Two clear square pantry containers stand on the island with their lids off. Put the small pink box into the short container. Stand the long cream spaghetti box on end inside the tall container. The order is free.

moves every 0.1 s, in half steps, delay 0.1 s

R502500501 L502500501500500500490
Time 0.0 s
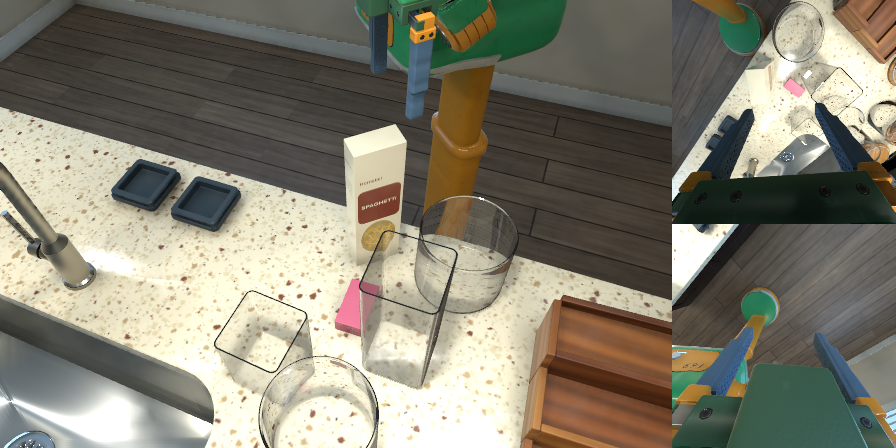C551 R459595506500600500462500593080e492561536 L515595371500600500538500407080e521560415

L499508509506500499500
L495520523515500495500e502500497
L492536535524498489500e502500497
L488550545530496486500e489506495
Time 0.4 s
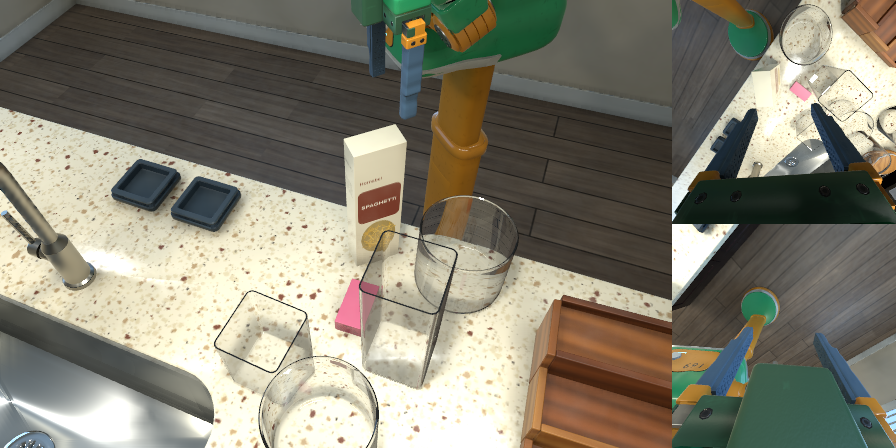C551 R459595506500600500462500593080e492561535 L514598374503600508538506408070e521561415

L490564550527494479500e469514508
L493578548515496472500e453522529
L497574538500504469500
L499560528488512474500
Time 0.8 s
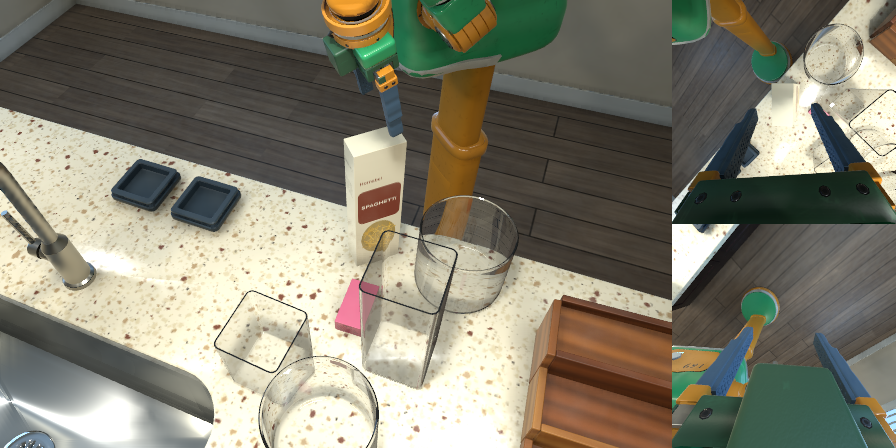C551 R459595506500600500462500593080e492561535 L512613384520595523542512410070e515563418

R504500505 L502540515488514474500
L503522507497510472500
L502512501505504473500
L501510498509500478500
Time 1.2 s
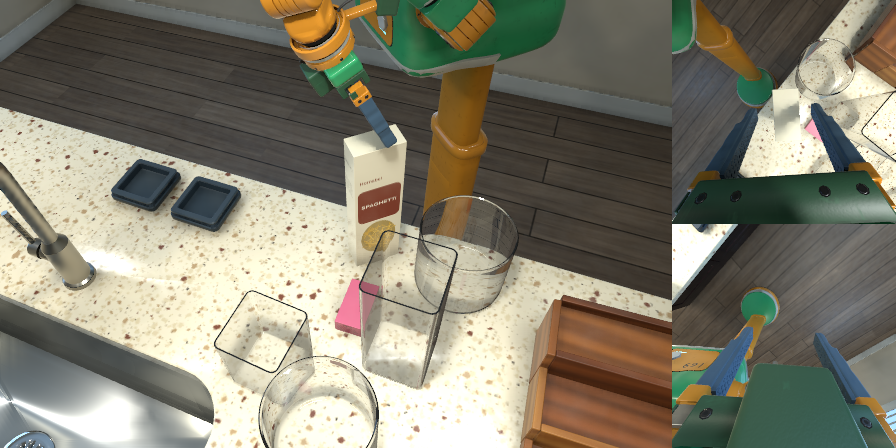C551 R459595507500600499462500593080e492561536 L511621387542589515536499407070e506570426

L502506497509500482500
L503504499506500487500
L503502502503500492500
hold
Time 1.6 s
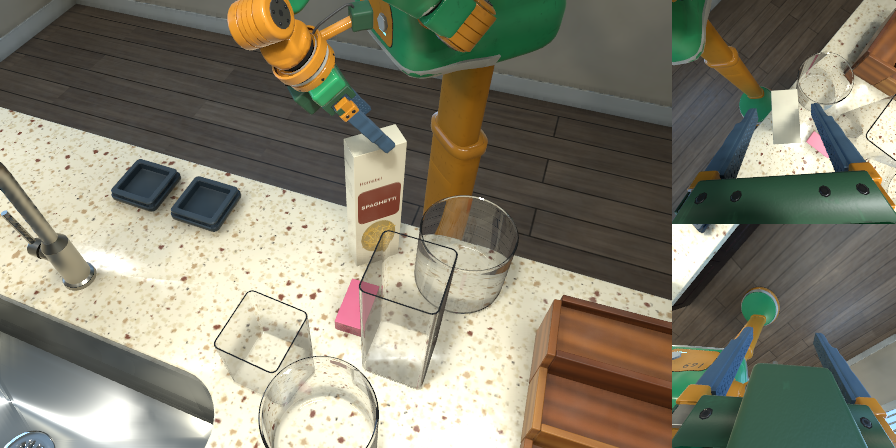C551 R459595506500600500462500593080e492561536 L511622386553582520536500407070e502575421

hold
hold
hold
hold
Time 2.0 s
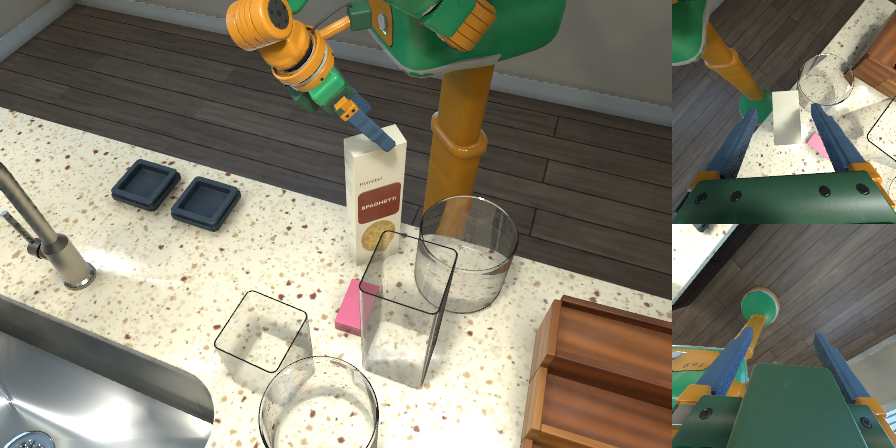C551 R459595506500600500462500593080e492561536 L511622387554582520536500407070e502575421

hold
L504500500
hold
hold
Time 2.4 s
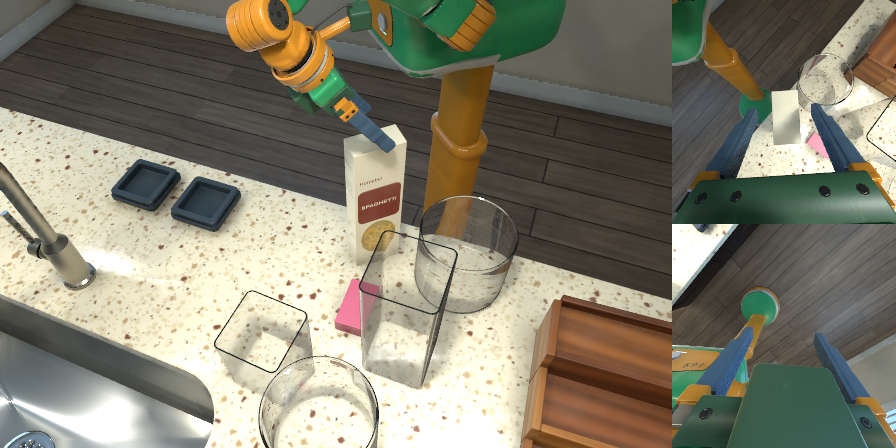C551 R459595506500600500462500593080e492561536 L511622387553582520536500407070e502575421

hold
L503506499
L506526502e497502501
L508548503500502500500
L512562503
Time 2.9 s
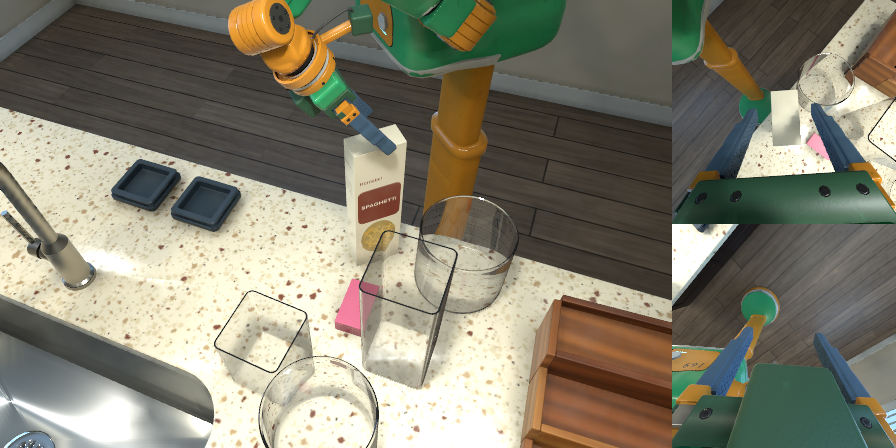C551 R459595506500600500462500593080e492561536 L512624387554582520536500407070e501575421

L512568503500502500500
L511564502
L509556501499502502500e492514502
L508544503
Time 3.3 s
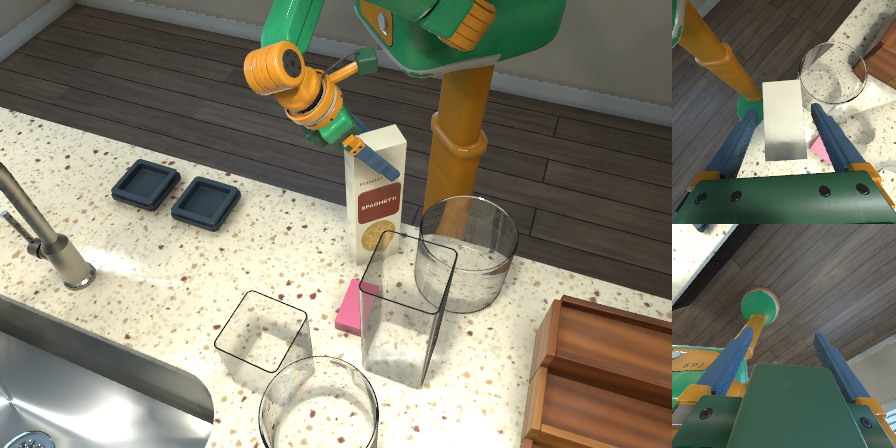C551 R459595506500600500462500593080e492561536 L514638387555581520535500406070e498580423

L506532502
L504516500
hold
L502500501
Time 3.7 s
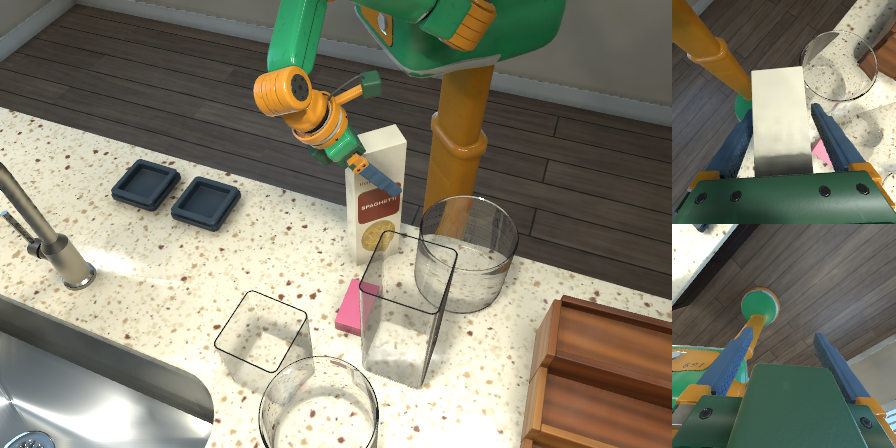C551 R459595506500600500462500593080e492561536 L515646387554582520534500406070e497582423

hold
L503500502500500500460
L503500502500500500460
L503500499500500500471
hold
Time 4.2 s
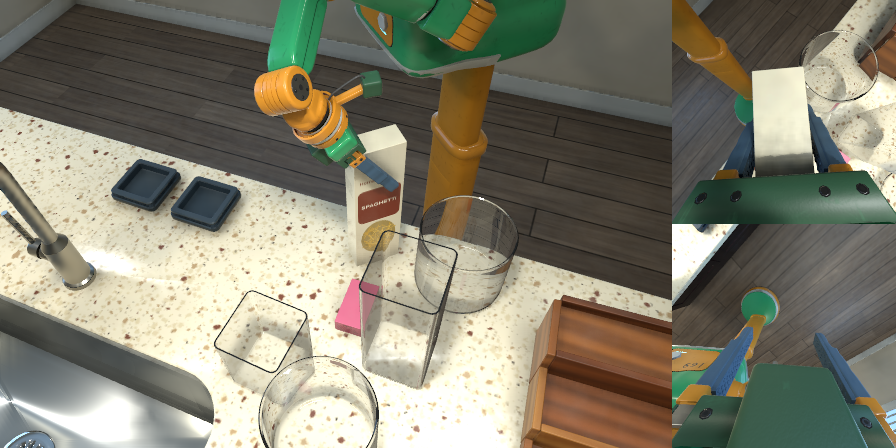C551 R459595506500600500462500593080e492561536 L515646388554582519534500406040e497582423

L503496499
L501472498500504500500
L502444497500508500500
R503500502 L504424490499518502500
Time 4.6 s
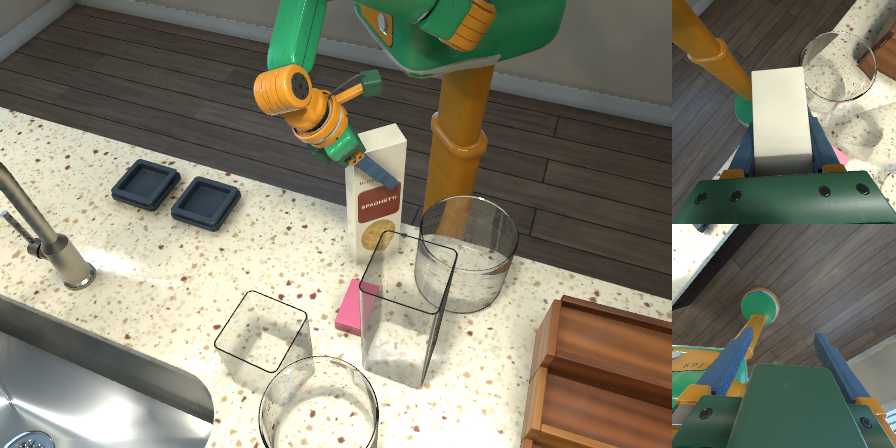C551 R459595506500600500462500593080e492561536 L515643387554582519533500406040e498581423

L505412484498528499500e521466511
L506412480498534499500
L505420477500536500500
L505426477500536500500
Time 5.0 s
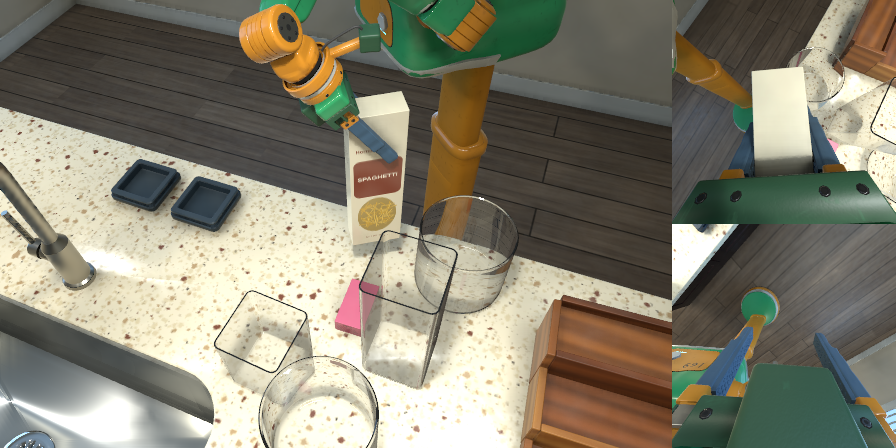C551 R459595506500600500462500593080e493561536 L515626384557582508515500401040e502574426

L505430477498536499500
L504436479498538499500
L505440482498538499500e523478505
L506442483498536499500e523478505
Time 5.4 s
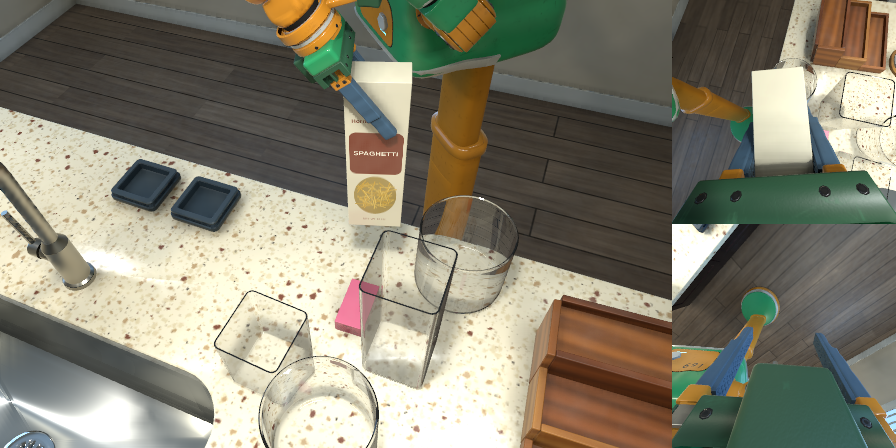C551 R459595506500600500462500593080e492561536 L515611378557582493487500401040e506569428

L506444483500536500500
L506448483500536500500
L506452483499536502500
L506454483497536501500
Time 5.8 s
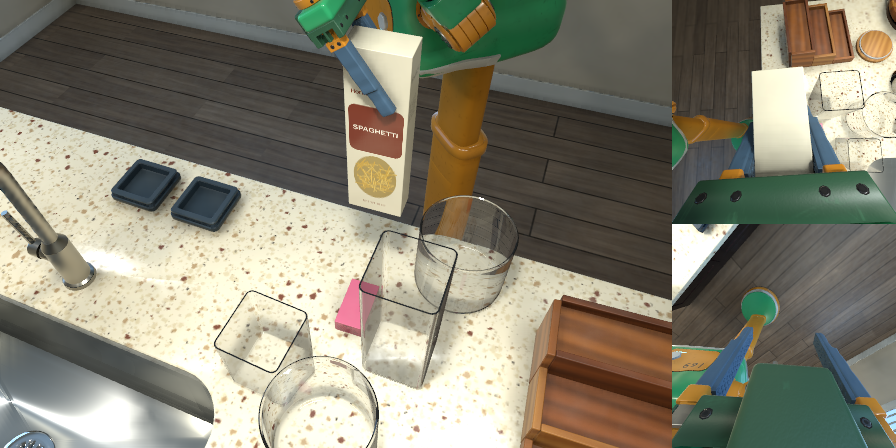C551 R459595506500600500462500593080e492561536 L516599374553582478461501408040e511565429

L505454484498536499500
L504454486500536500500
L505454484500536500500
L505454484497536501500
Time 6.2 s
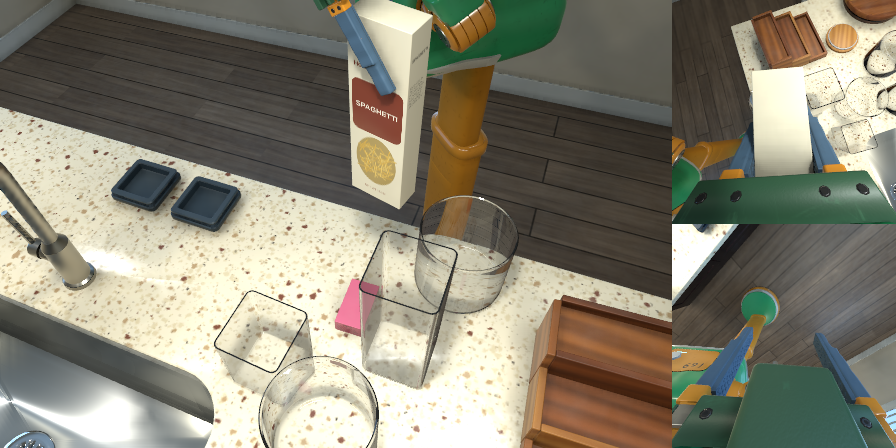C551 R459595506500600500462500593080e492561536 L517589370545582465437501422040e516561431

L503456483497536501500e515492502
L503460481498536499500e513494499
L502468478498538499500e517492496
L503476473500538500500e519492496
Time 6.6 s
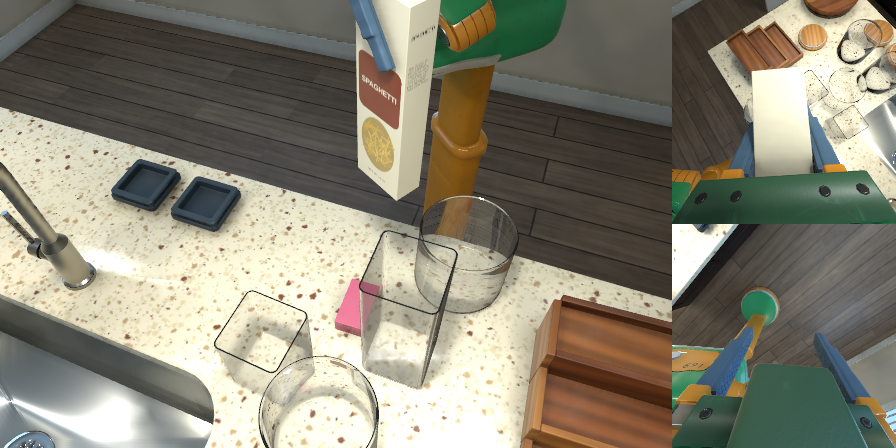C551 R459595506500600500462500593080e492561536 L517580366533582454419500442040e520559431

L502482471499536502500e516492494
L503490466499536502500e514494492
L502496463498536499500e514496490
L501502461498536499500e513494487
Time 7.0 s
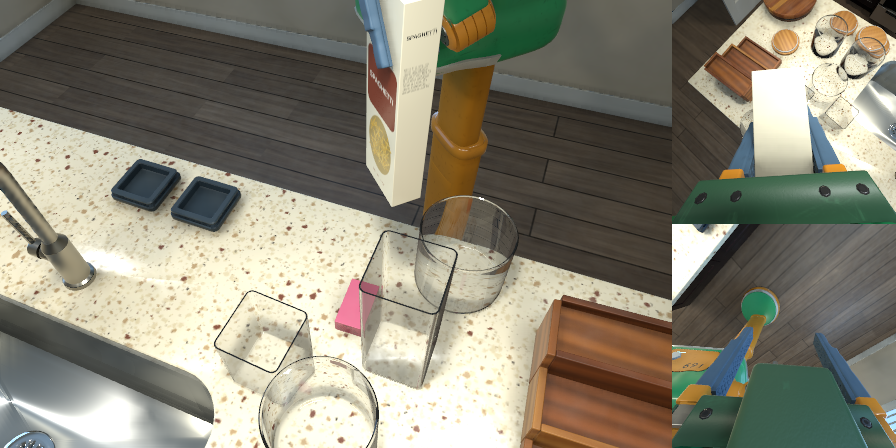C551 R459595506500600500462500593080e492561536 L517577359519582446406500467040e524557429

L501504458500536500500e515494484
L502506459500536500500e517496477
L502506459500536500500e517498473
L501506461499536502500e518498469
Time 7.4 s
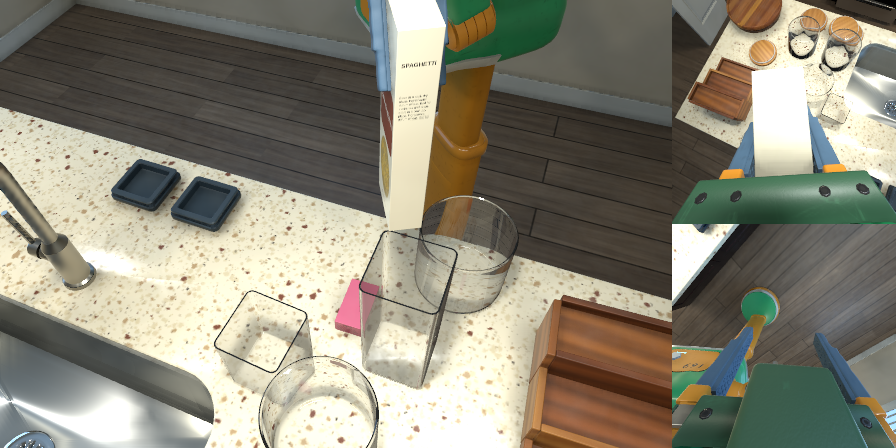C551 R459595506500600500462500593080e492561536 L517578349504582443400501494040e527556426

L501506461499536502500e517500466
L501506465500532500500e516502463
L500504469500530500500e513504461
L500502474500526500500e512508463
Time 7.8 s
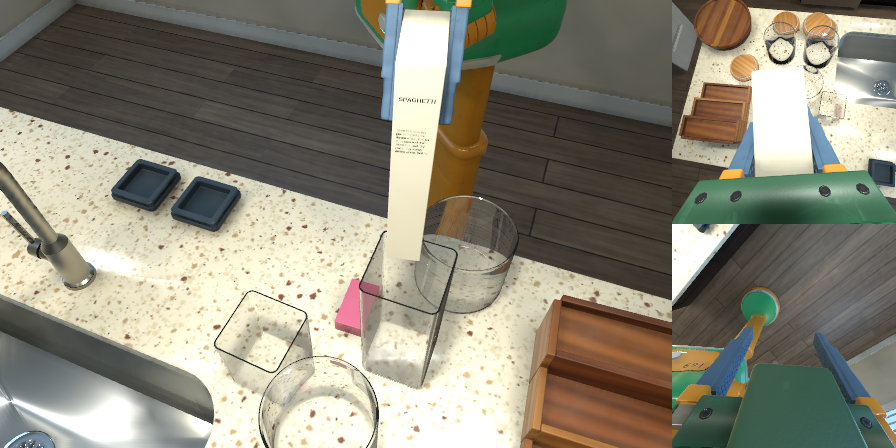C551 R459595506500600500462500593080e492561536 L517580340489582444402500520040e532556418

L501502479498522499500e509508468
L501500487498516499500e506508475
L503498492499512502500e503506481
L501498498e500504488
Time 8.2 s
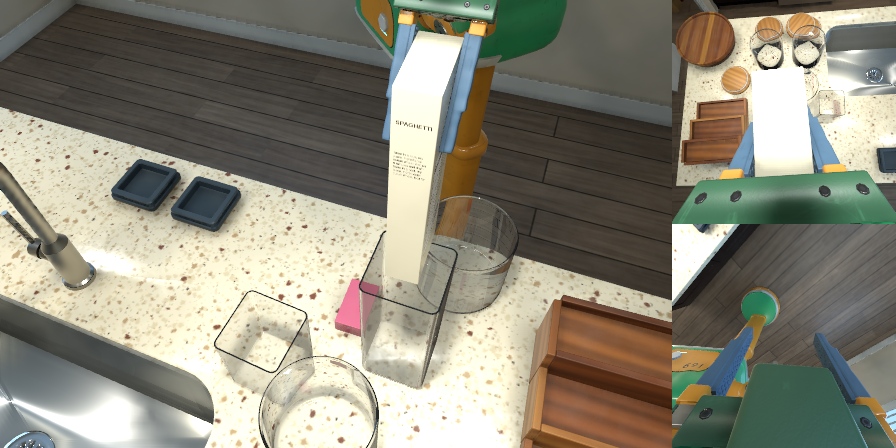C551 R459595505500600500462500593080e492561536 L517581335480582446406500535040e534557411

L502498504500502500500
hold
hold
hold
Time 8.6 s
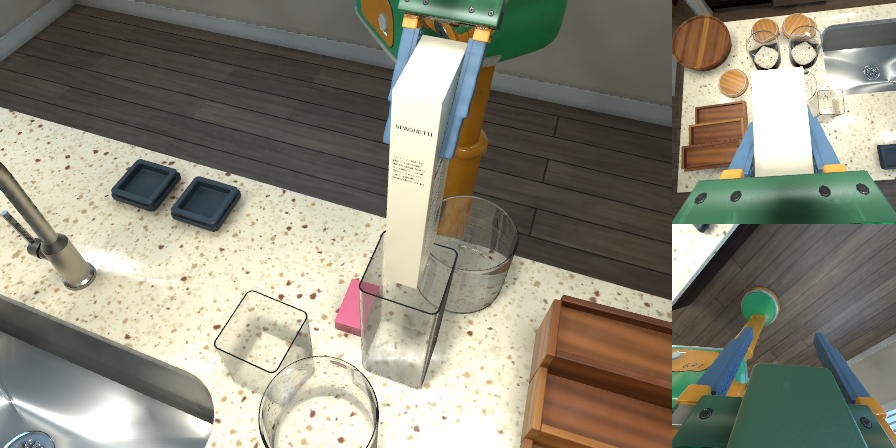C551 R459595506500600500462500593080e492561536 L517582333478582447408500539040e534558410

hold
L503496507
L501496510
hold
L502496508
hold
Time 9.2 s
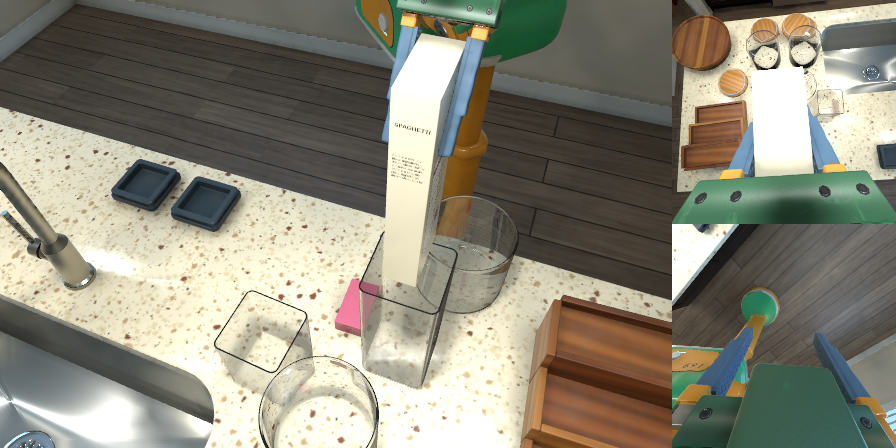C551 R459595506500600500462500593080e492561536 L517582334478582447408500539040e534557411

hold
L502506501
L503518499
L502538501e478500517
L502558504e464502522
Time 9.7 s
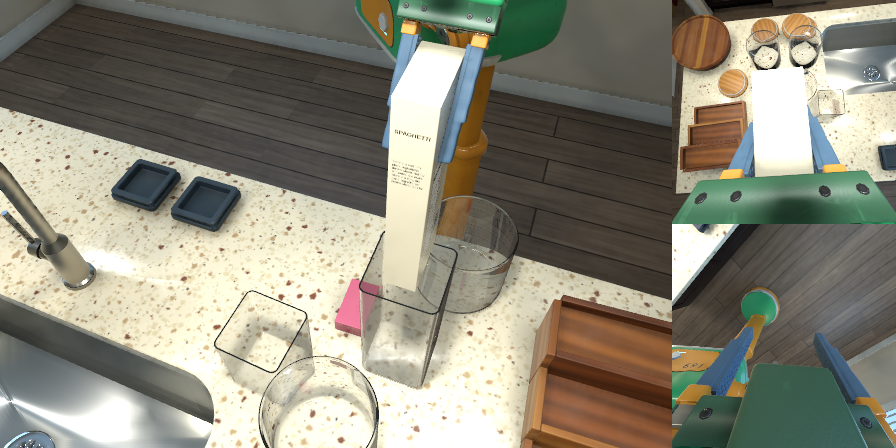C551 R459595506500600500462500593080e492561536 L517584333478582447408500539040e533557411

L503574507e460506522
L504584509503498499500e469508516
L505590508e481506507
L506590506e489504498
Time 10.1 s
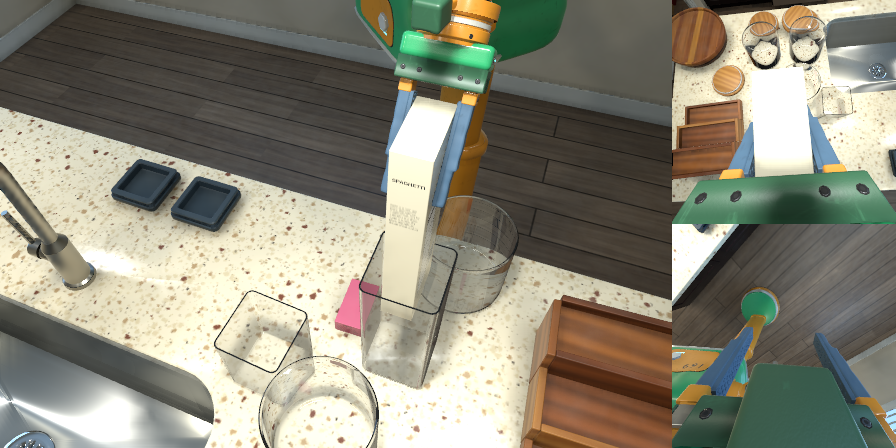C551 R459595506500600500462500593080e492561536 L517600333477581446408500538040e526558416

L506590506e496504491
L505588508
L502586508503500499500
L502580508
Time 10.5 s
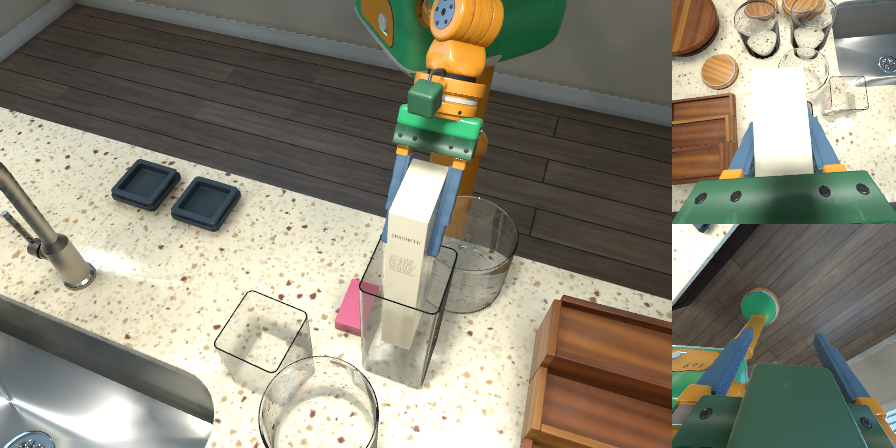C551 R459595506500600500462500593080e492561536 L517620333478581446408500538040e526558415

L502572508
L503564507
L503552507
L503542507
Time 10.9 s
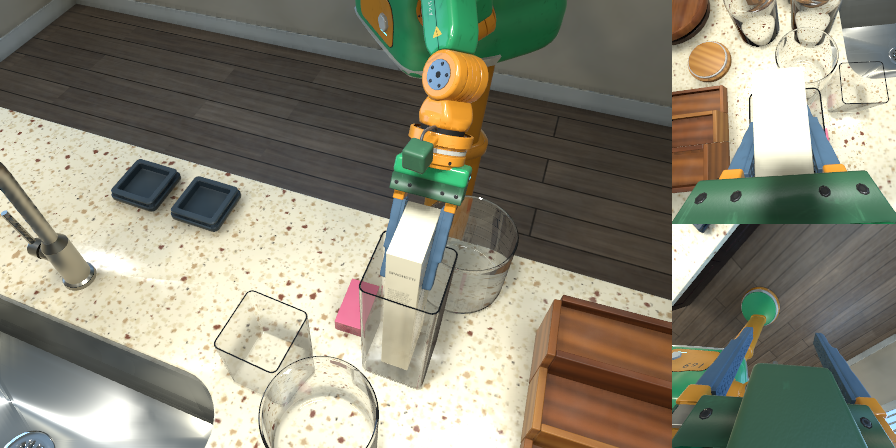C551 R459595506500600500462500593080e492561536 L517637333478581446408501538040e530559408

L503530507
L503520507
L501510506
hold
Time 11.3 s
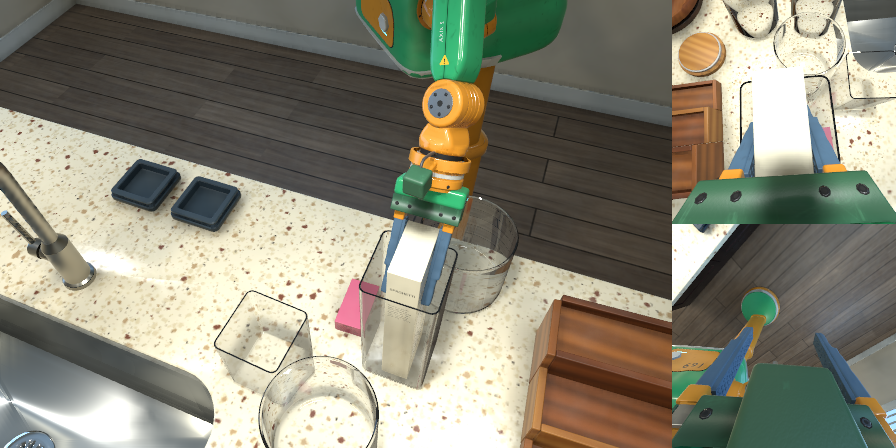C551 R459595505500600500462500593080e492561536 L517644333478582447408500538040e535561403

L501496506
hold
hold
L502500504
L502504504
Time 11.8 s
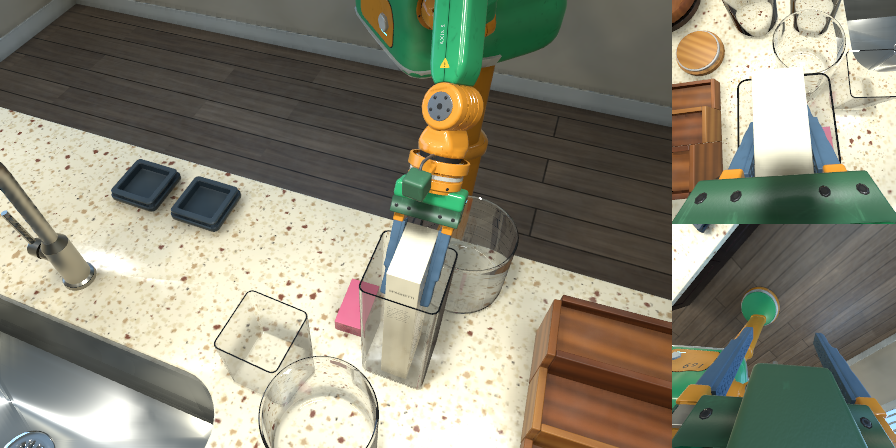C551 R459595506500600500462500593080e492561536 L517645333478582447408500539040e536561402

L502496504
hold
hold
hold
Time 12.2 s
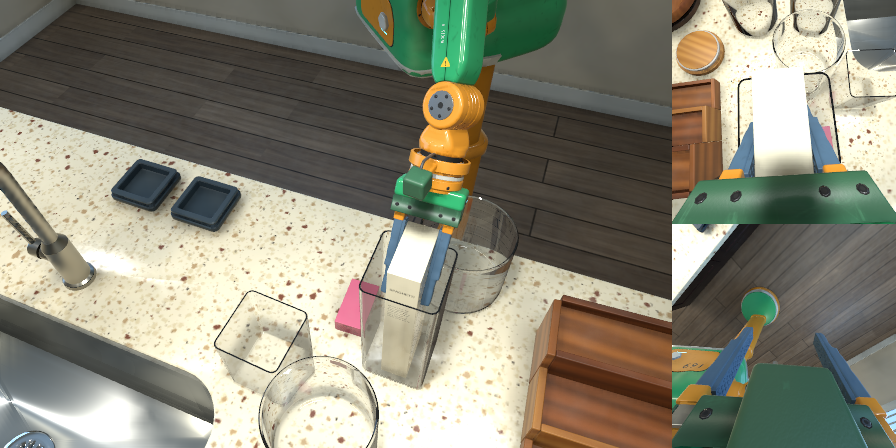C551 R459595506500600500462500593080e492561536 L517645333478582447408500539040e535561402

L501496506
hold
hold
L501500506
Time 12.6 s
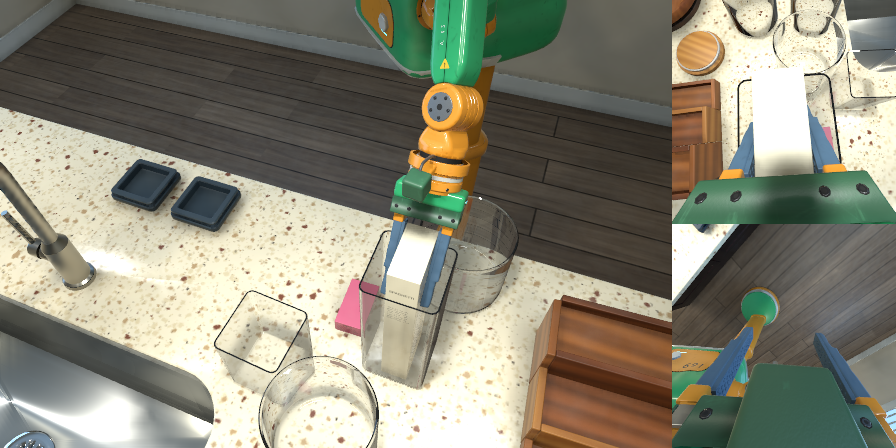C551 R459595506500600500462500593080e492561536 L517645333478582447408500539040e536561402

L501502506
hold
hold
hold
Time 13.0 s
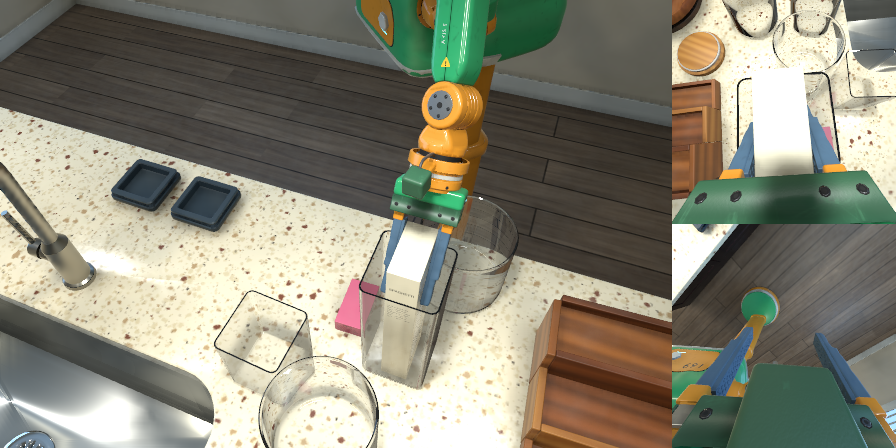C551 R459595506500600500462500593080e492561536 L517645333478581446408500539040e537561402

hold
L501496503
hold
hold
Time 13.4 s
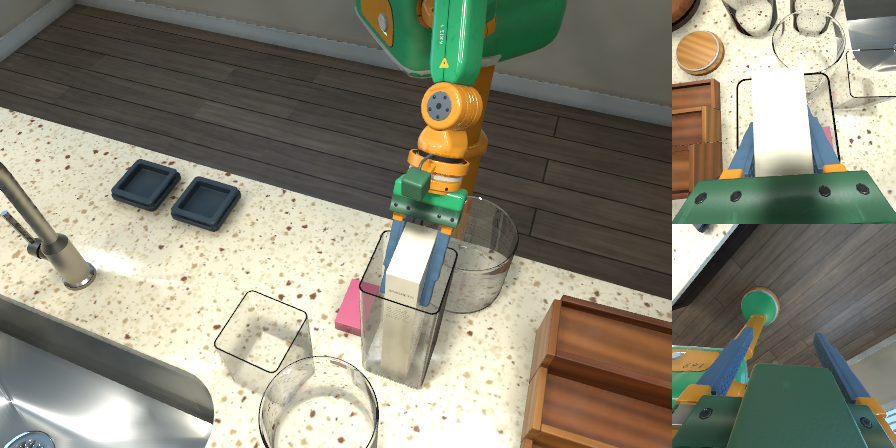C551 R459595506500600500462500593080e492561536 L517645333478582447408500539040e536561402

hold
L502498504498500499516
hold
hold
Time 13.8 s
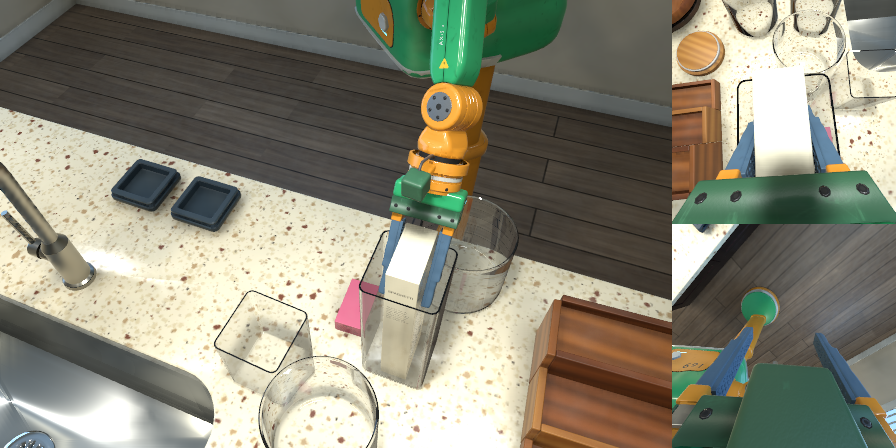C551 R459595506500600500462500593080e492561536 L517645333478582447408500538054e535561402

hold
hold
L504484505
L506458513
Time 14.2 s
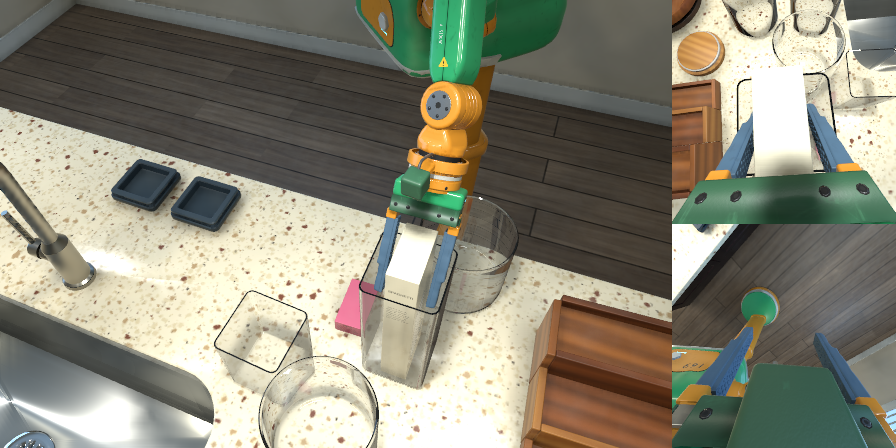C551 R459595506500600500462500593080e492561536 L517645333478582447408500539056e535561402

L508428521
L510406525e449490569
L509404539506498499500e449496569
L505416555511498498500e461500565
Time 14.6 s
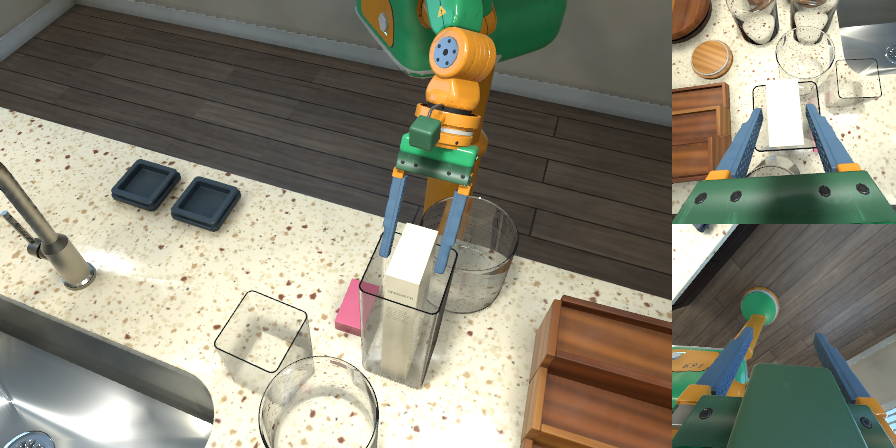C551 R459595506500600500462500593080e492561536 L519628338478582447408500538056e528558414

L502458575519498493500
L499508592529496488500
L493546597537496486500
L489562592539496487500
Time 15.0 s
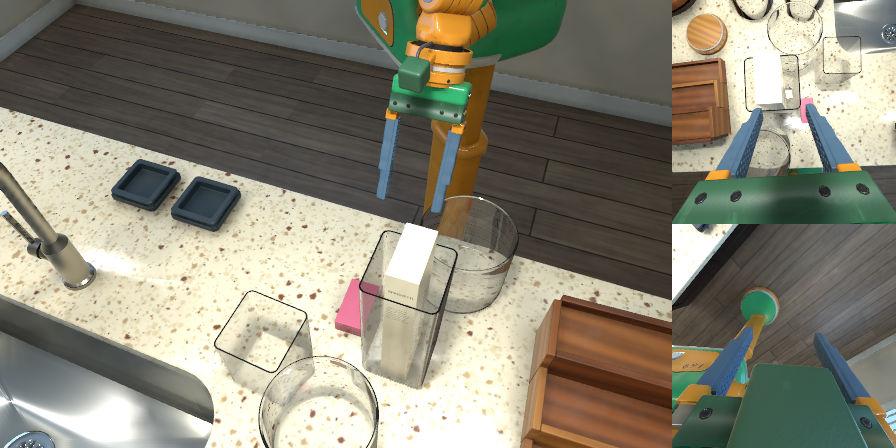C551 R459595506500600500462500593080e492561536 L518623354485590460407501536056e520559427

L480578573537496486500e471518493
L472592548536498488500e469524466
L468594525531498492500e463532446
L466588505526498493500e460542439
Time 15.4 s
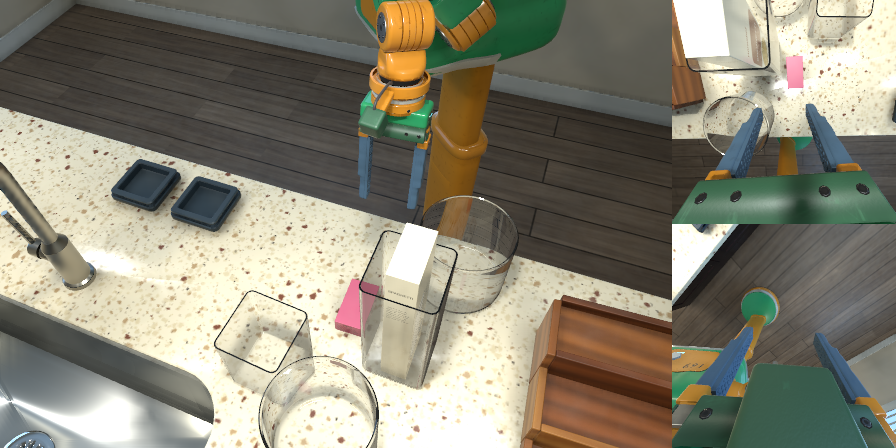C551 R459595506500600500462500593080e492561536 L514637367494598481406501534056e513564427

L468576491519500496500e465546443
L473564487514502497500e476542449
L480548487510502499500e485534460
L483536489506500502500e490528467
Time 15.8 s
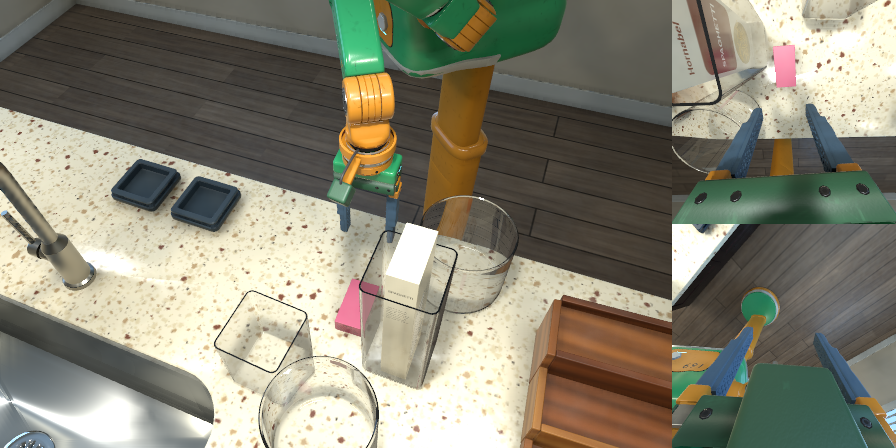C551 R459595506500600500462500593080e492561536 L506655366500600498406501534056e505573415

L490522494502500501500e495518482
L497510498500500500500
hold
hold
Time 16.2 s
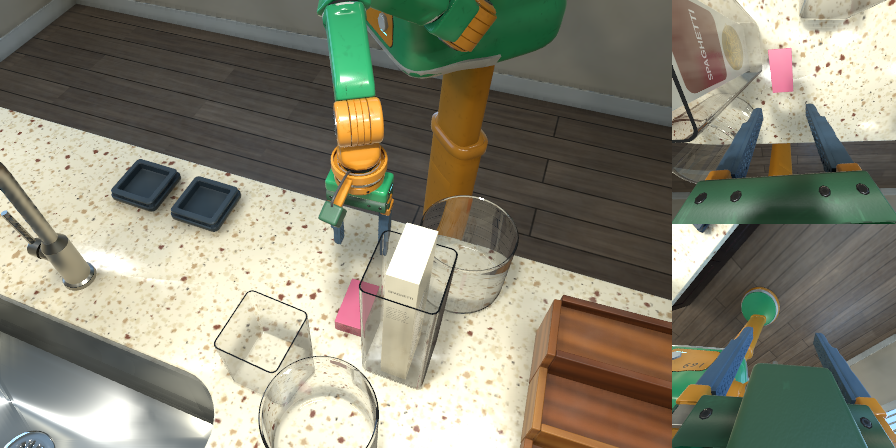C551 R459595506500600500462500593080e492561536 L504659364500600500406500534056e504577411

hold
hold
L503500499
L502500497
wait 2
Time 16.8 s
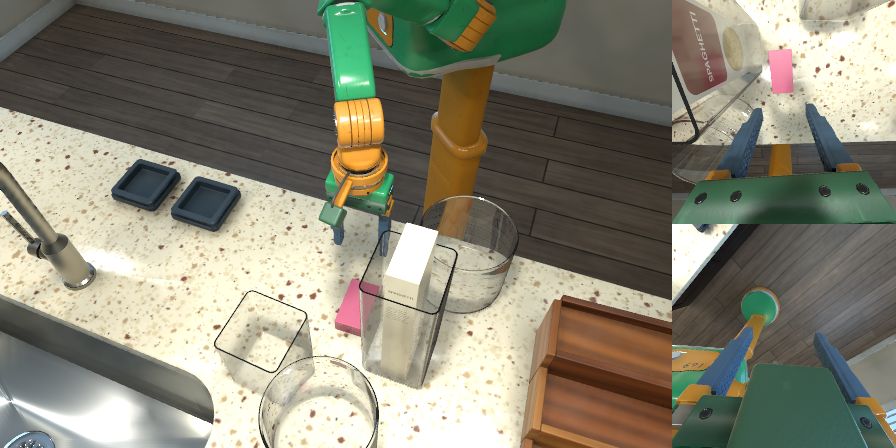C551 R459595506500600500462500593080e492561536 L504659364500600500406500534056e504577410

hold
L503522502500502500504
L504548500
L504568500500502500500
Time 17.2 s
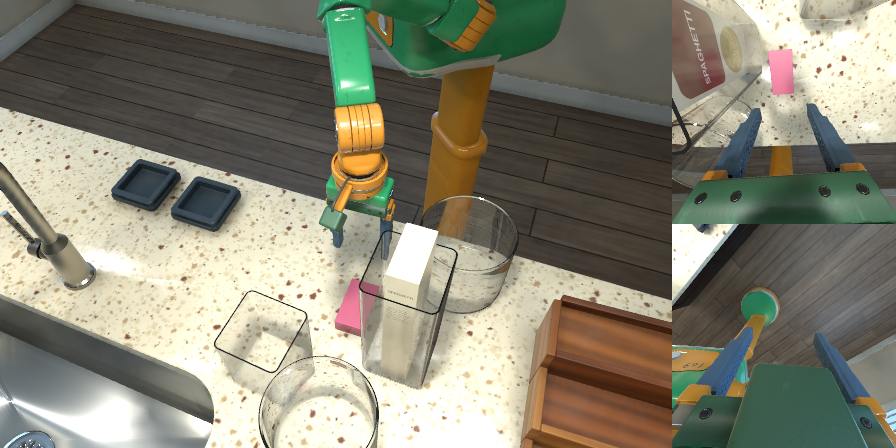C551 R459595506500600500462500593080e492561536 L504663364500600500406500534060e504578409

L504576500499502502500
L504576500499502502500
L502570501
L502560501
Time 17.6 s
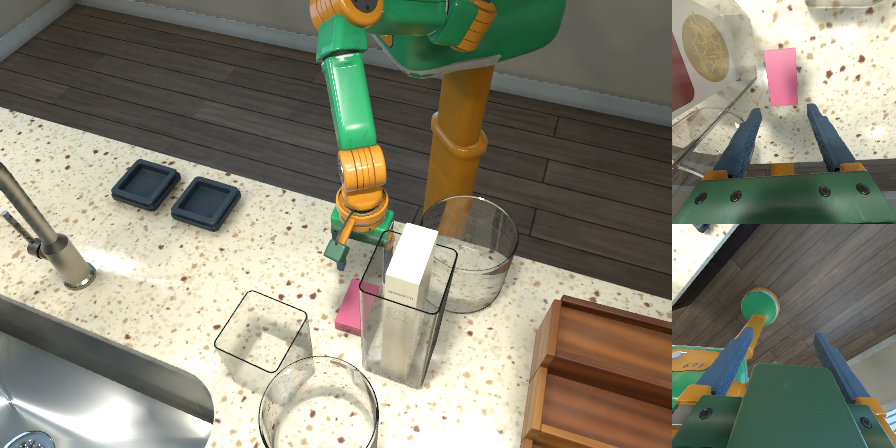C551 R459595506500600500462500593080e492561536 L505679364500600501407500536060e502586404

L502550501e489542491
L502540501e486542500
L501530503e488532504
L501516503e493518503
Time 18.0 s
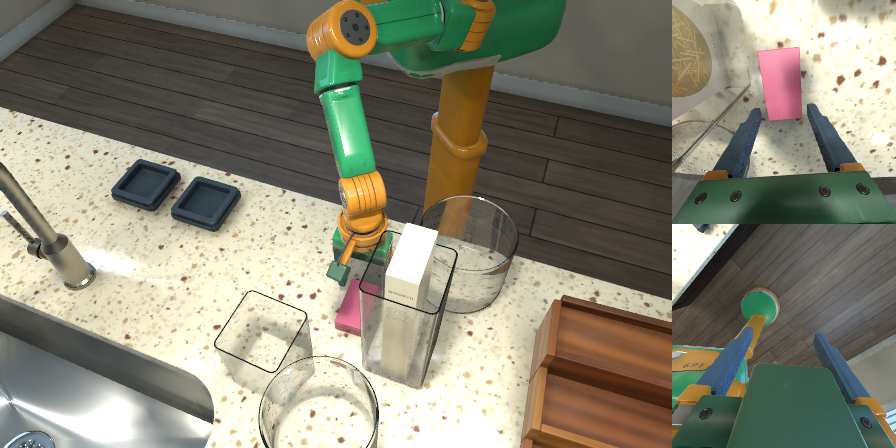C551 R459595506500600500462500593080e492561536 L505689363500600500407500535060e500595401

hold
hold
hold
L502500501500500500474
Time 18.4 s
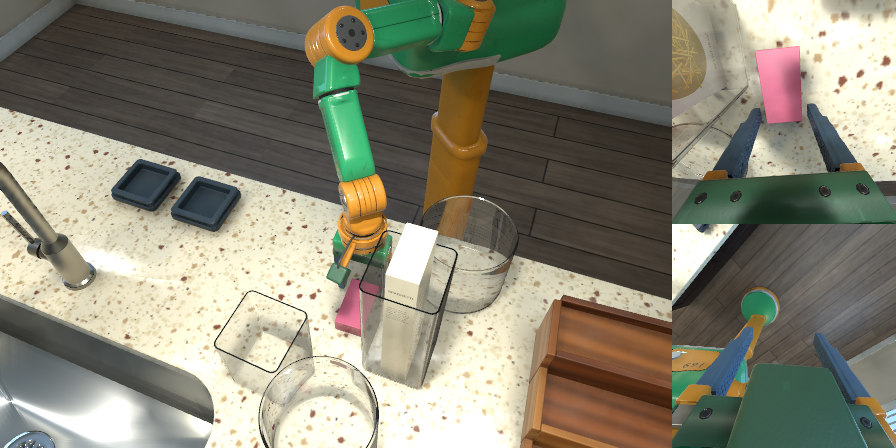C551 R459595506500600500462500593080e492561536 L505691364500600500407500536060e499597402

hold
hold
hold
L502494501
L497470501500496500500
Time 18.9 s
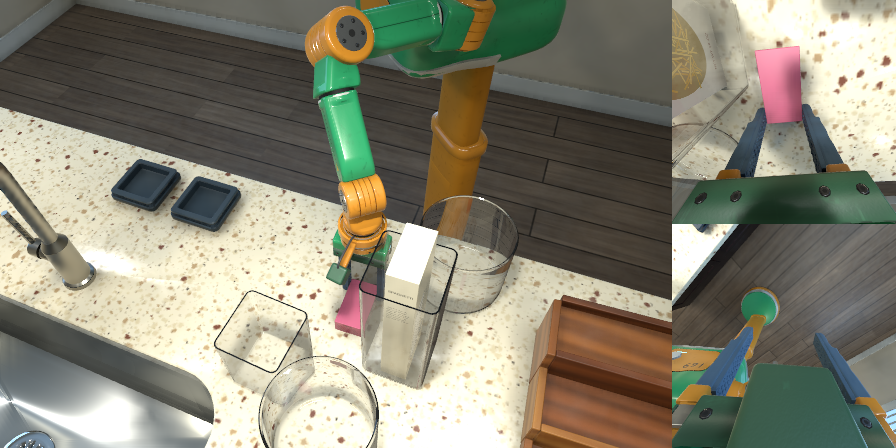C551 R459595506500600500462500593080e492561536 L505691364500600500407500536044e499597402

L493446503501490498500
L484440506504480498500
L476444508507470500500
L470452510508464498500
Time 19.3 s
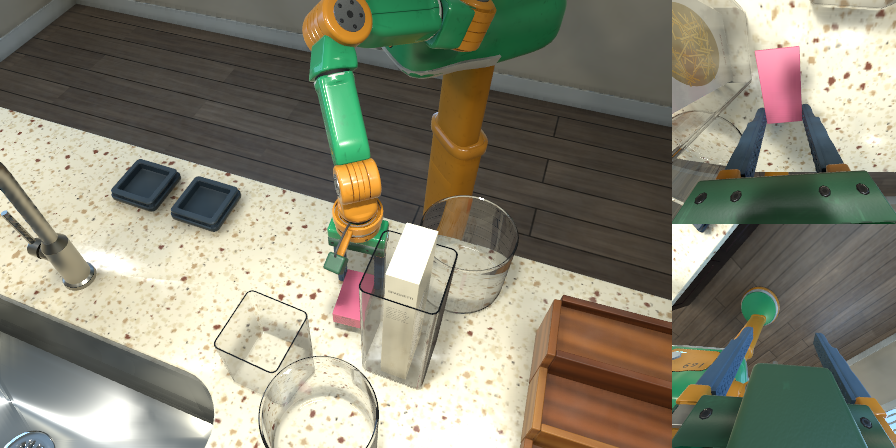C551 R459595506500600500462500593080e492561536 L503681364501600501404500528044e498592405

L469458508508462498500
L468460506507462500500
L468460506508464503500
L470462507508464503500
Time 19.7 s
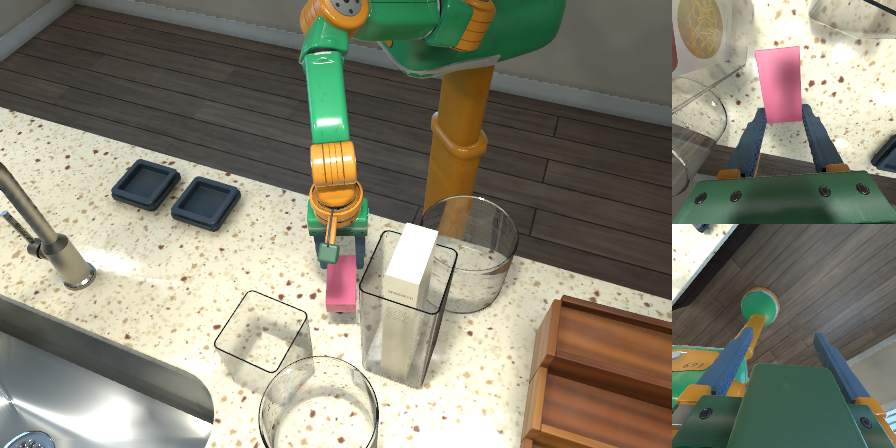C551 R459595506500600500462500593080e492561536 L496672365501600507400501501044e498590408

L472464506508464503500
L475466503508464503500
L476468501508462503500
L479470496506462502500
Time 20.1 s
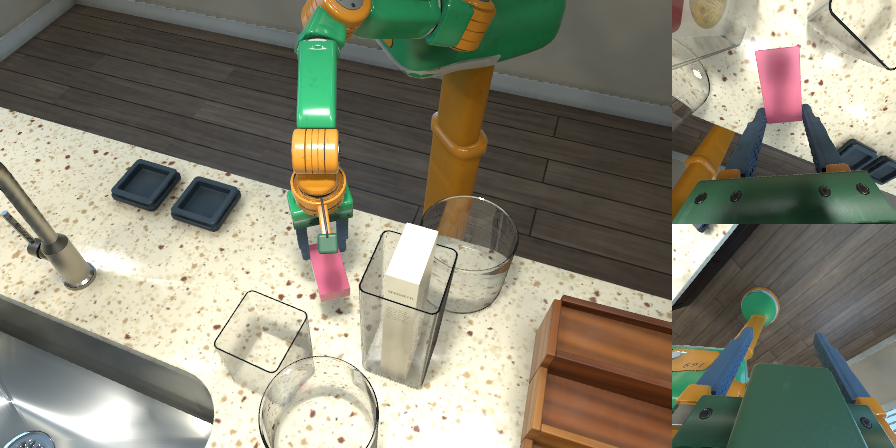C551 R459595506500600500462500593080e492561536 L489664366497599512404500473044e499589407

L483472494505464503500
L484476492507464504500
L488480490506464506500
L492484486506464506500
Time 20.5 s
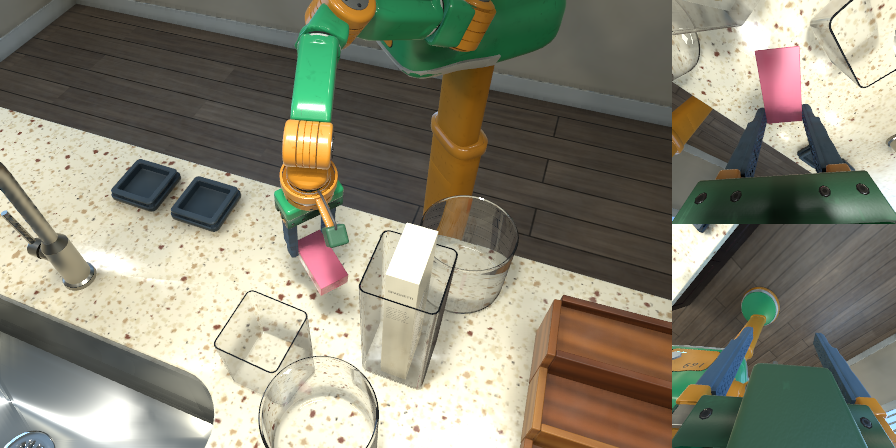C551 R459595506500600500462500593080e492561536 L485658364492599515413500451044e500588405

L492484483506464506500
L492484483504462505500
L492486483504462505500
L494486484504464505500
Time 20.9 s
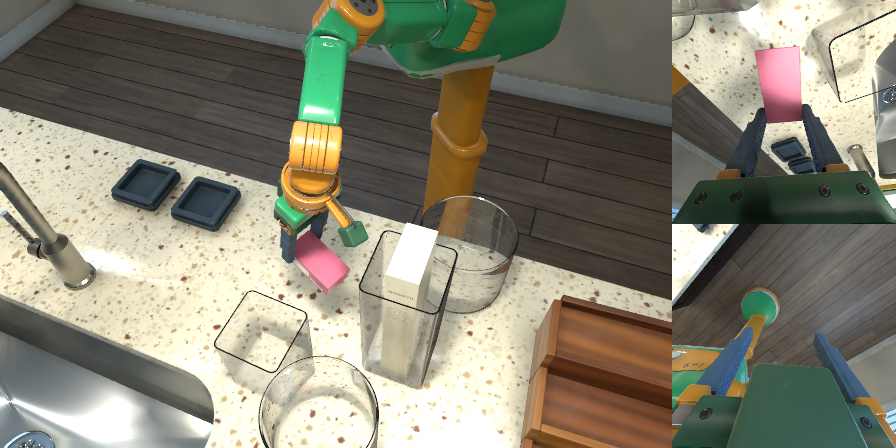C551 R459595506500600500462500593080e492561536 L483654360483597516433500426044e502588401

L495484482503464507500
L493484481503464507500
L493484481503464507500
L493484481502462508500
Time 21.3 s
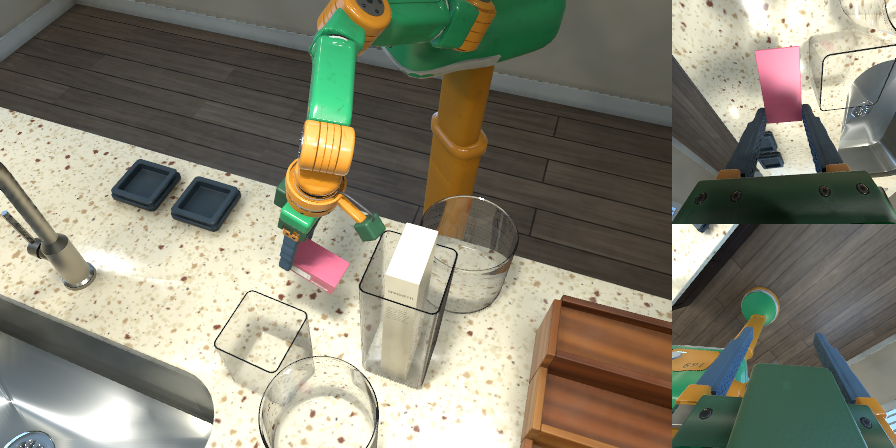C551 R459595506500600500462500593080e492561536 L481651356475596513455500411044e504587399

L493484481500462507500
L493486481501464506500
L490488482500464507500
L490490479500464507500
